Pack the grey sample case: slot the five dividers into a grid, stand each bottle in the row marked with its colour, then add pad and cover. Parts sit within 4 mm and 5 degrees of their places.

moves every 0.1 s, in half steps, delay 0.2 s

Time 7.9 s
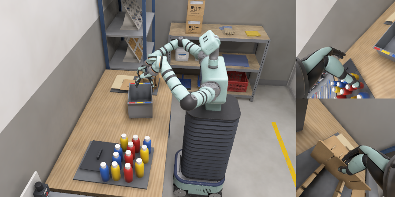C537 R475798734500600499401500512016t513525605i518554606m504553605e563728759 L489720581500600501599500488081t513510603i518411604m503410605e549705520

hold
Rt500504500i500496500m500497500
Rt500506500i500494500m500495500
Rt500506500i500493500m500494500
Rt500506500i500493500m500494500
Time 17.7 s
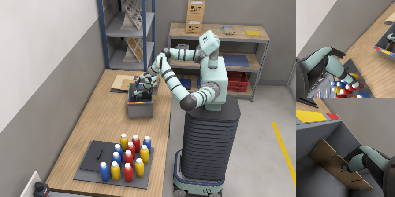C537 R470800649492600503400492500000t512533604i517546606m503546606e529729709 L489720581500600501599500488081t513510603i518411604m503410605e549705520

Rt500499500i500499500m500499500
Ri500501500m500501500
Rt500498500i500501500m500502500
Rt500498500i500502500m500502500
Rt500497500i500503500m500503500
Rt500496500i500505499m500504500
Rt501496500
Rm501502500
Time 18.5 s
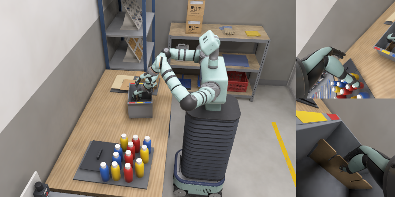C537 R470800649492600503400492500007t512530604i517549606m503550606e529729709 L489720581500600501599500488081t513510603i518411604m503410605e549705520

hold
hold
hold
R503480501
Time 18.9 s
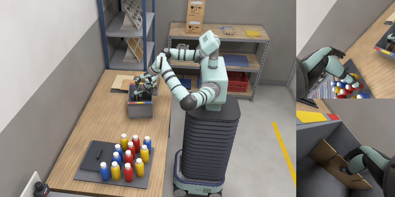C537 R470800649492600503400492500012t513527604i517552605m504552606e529729709 L489720581500600501599500488081t513510603i518411604m503410605e549705520

R503460501
R503440501
R503424501e505464509
R503412503
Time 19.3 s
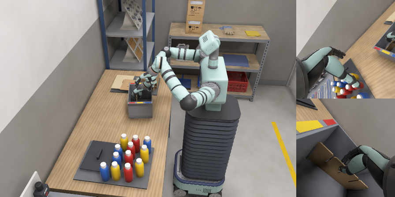C537 R470793649491600503400491500012t513527604i517552605m504552606e529724710 L489720581500600501599500488081t513510603i518411604m503410605e549705520

R505412509t500498500i501502500m500502499
R518428532499502498500
R534452563m500501500
R543474585499504496500
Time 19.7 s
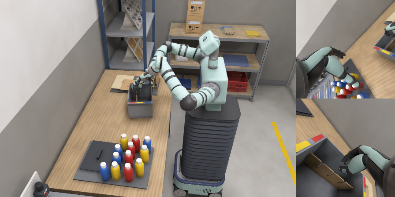C537 R471776651492600503400492501014t513526604i518553605m504553605e532714715 L489720580500600501599500488081t513510603i518411604m503410605e549706520

R547490597498506494500
R550498600498506494500
R550500600499506496500
R550500600501506496500
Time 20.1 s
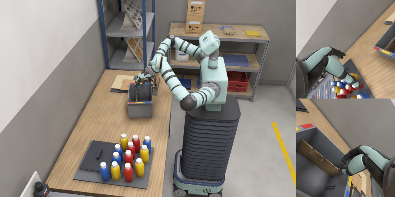C537 R481772671494600501400494504015t513525604i518554605m504553605e541709733 L489720581500600501599500488081t513510603i518411604m503410605e549706520

R551500597500506494500
R551500597
R549502598499506496500
R550508600498506494500
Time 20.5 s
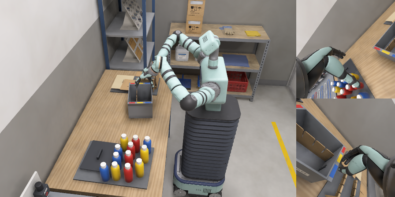C537 R492772692496600501400496508015t513525604i518554605m504553605e557708750 L489720581500600501599500488081t513510603i518411604m503410605e549706520

R548518594500506494500
R541544577501504496500
R530564558499504498500
R516562533499502498500
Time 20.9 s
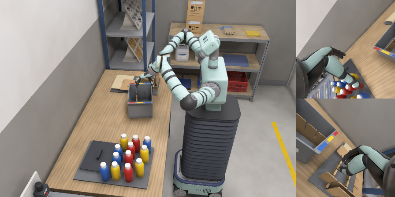C537 R501778711499600500401499511015t513525604i518554605m504553605e573711761 L489720581500600501599500488081t513510603i518411604m503410605e549706520

R507548510
R503524501
R502506499
hold
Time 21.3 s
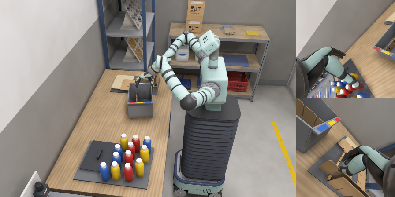C537 R503789716500600500401500512015t513525604i518554605m504553605e575715763 L489720581500600501599500488081t513510603i518411604m503410605e549706520

hold
R503508501
R502522499
R502530499
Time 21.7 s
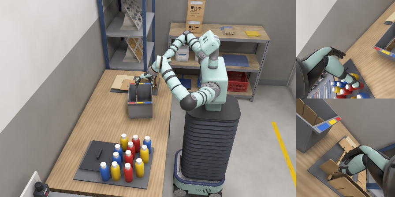C537 R504790716500600500401500512015t513525604i518554605m504553605e574716763 L489720581500600501599500488081t513510603i518411604m503410605e549706520

R502530499
R504528499
R504522499
R504512499
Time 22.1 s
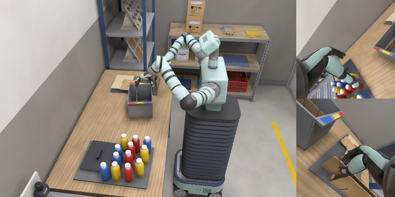C537 R504797716500600500401500512015t513525604i518554605m504553605e572719763 L489720581500600501599500488081t513510603i518411604m503410605e549706520

R502502499
hold
Rt500502500i500498500m500497500
Rt500505500i500496500m500495500
Rm500495500
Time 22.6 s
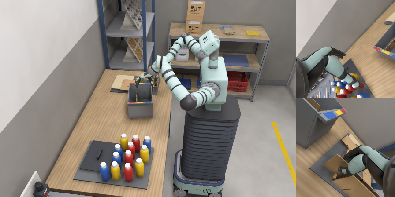C537 R504799716500600500401500512015t513526604i518554605m504553605e571721763 L489720581500600501599500488081t513510603i518411604m503410605e549706520

Rt500504500i500496500m500495500
Rt500504500i500496500m500495500
Rt500504500i500496500m500495500
Rt500504500i500496500m500495500
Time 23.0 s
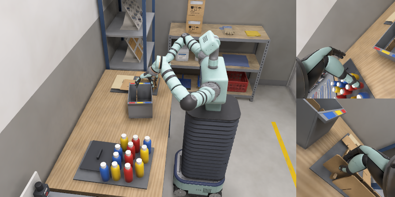C537 R504799716500600500401500512004t513531604i518549605m504546605e571721763 L489720581500600501599500488081t513510603i518411604m503410605e549706520

Rt500499500i500495500m500500499
Ri500495500m500500499
Rt501506498i499498499m500497499
Rt501513496i499497497m500495498
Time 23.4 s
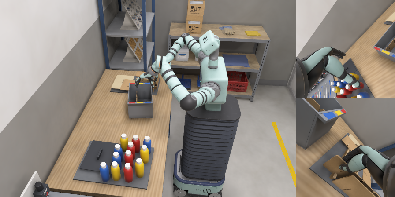C537 R504799716500600500401500512001t513530605i518544606m504545605e571720763 L489720581500600501599500488081t513510603i518411604m503410605e549706520

Rt501517494i499495496m500494497
Rt501515495i499494497
Rt501513495m501494497
Rm501493497
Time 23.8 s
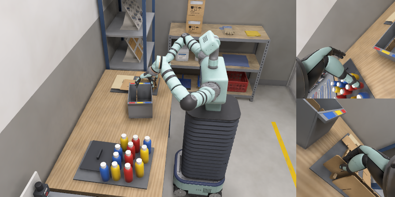C537 R504799716500600500401500512000t513533604i518544604m503544605e571721763 L489720581500600501599500488081t513510603i518411604m503410605e549706520

Ri500493497
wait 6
R500498487
R499498477
R498496473
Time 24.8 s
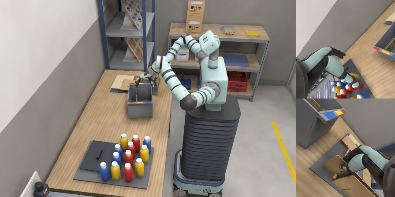C537 R504799715500600500401500512000t512533604i518544604m504544606e570721762 L489720581500600501599500488081t513510603i518411604m503410605e549706520

R498496473
R501498475
R501498477
R500496487
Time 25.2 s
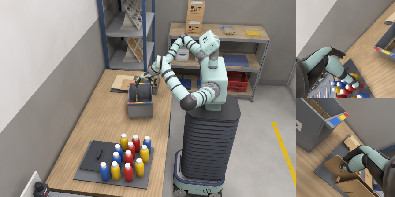C537 R503799710500600500401500512000t512533604i518544604m504544606e566722760 L489720581500600501599500488081t513510603i518411604m503410605e549706520

R501496496t501510496i499496498m500494497
Rt500503499i500498499m500498499
Rt500499500i500501500m500501500
Rt500499500m500502500
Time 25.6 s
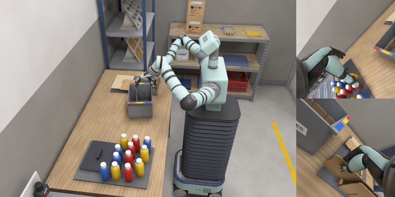C537 R502799707500600500401500512000t512532604i518545604m503545606e565722760 L489720581500600501599500488081t513510603i518411604m503410605e549706520

Rt500499500i500502500m500502500
Rt500498500i500503500m500502500
Rt500495500i500505500m500506500
Rt500496500
Ri500503501
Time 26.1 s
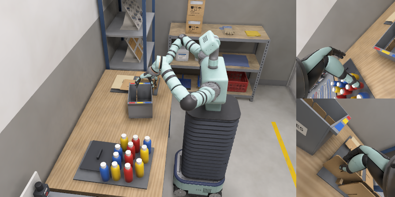C537 R502799707500600500401500512006t512529604i518548604m503548606e565722760 L489720581500600501599500488081t513510603i518411604m503410605e549706520

Ri500502501
hold
hold
R504498511
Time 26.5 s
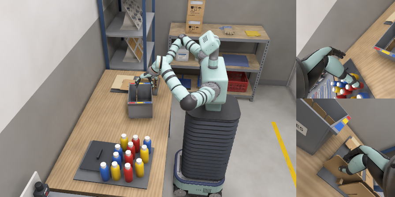C537 R502799707500600500401500512012t512527604i518552605m503552606e565722760 L489720581500600501599500488081t513510603i518411604m503410605e549706520

R505498524
R508498531
R506498534
R506498534
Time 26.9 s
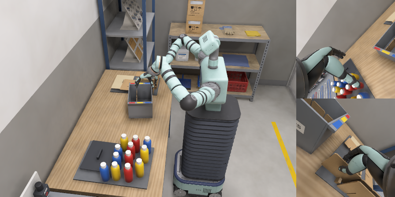C537 R503799711500600500401500512012t512527604i518552605m503552606e568721761 L489720581500600501599500488081t513510603i518411604m503410605e549706520

R506498534
R505496530
R506496525501500502500
R505498515
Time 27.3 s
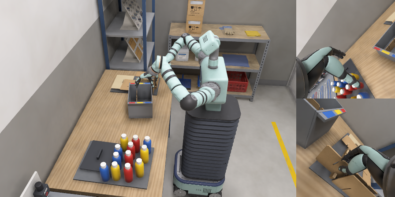C537 R504799719500600500401500512012t512527604i518552605m503552606e574720764 L489720581500600501599500488081t513510603i518411604m503410605e549706520

hold
hold
Rt500503500i500497500m500496500
Rt500505500i500495500m500494500
